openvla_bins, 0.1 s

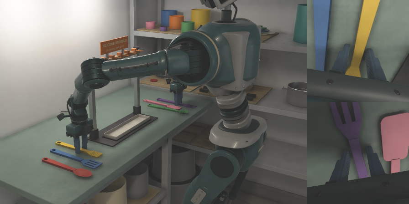R 140 3 2034, 2 94 33, -55 29 -78, 31. L -297 193 1494, -1 94 34, 52 -29 81, 31. Base. Camera 694, 0 -94 -33

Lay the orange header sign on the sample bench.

128 121 125 128 128 128 73 128 121 126 128 128 128 71 128 128 128
